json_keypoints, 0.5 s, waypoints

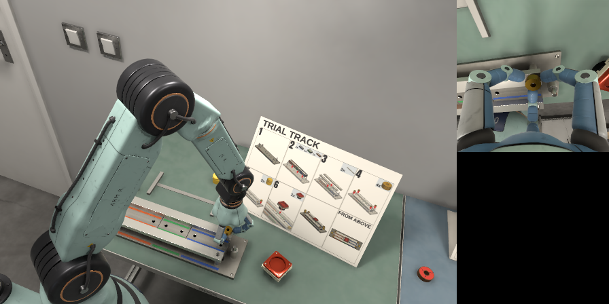R 323 -218 57, 0 0 -100, -61 -79 0, 29, tips 0 -23 133, 19 11 132, -20 11 133. Base. Camera -270 -376 1011, 67 20 -71, 34 -94 6
{"arm": {"points": [323.2, -218.6, 176.5, 338.3, -198.8, 56.6, 308.2, -237.4, 56.5], "thumb": [0.0, -22.7, 132.5], "index": [19.3, 10.9, 132.1], "middle": [-19.7, 10.9, 132.5]}, "base": [0.0, 0.0, 0.000]}

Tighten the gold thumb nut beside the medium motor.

{"arm": {"points": [323.0, -218.7, 176.6, 324.1, -193.9, 56.7, 322.1, -242.5, 56.5], "thumb": [0.0, -22.7, 132.6], "index": [19.5, 10.9, 132.0], "middle": [-19.9, 10.9, 132.4]}}
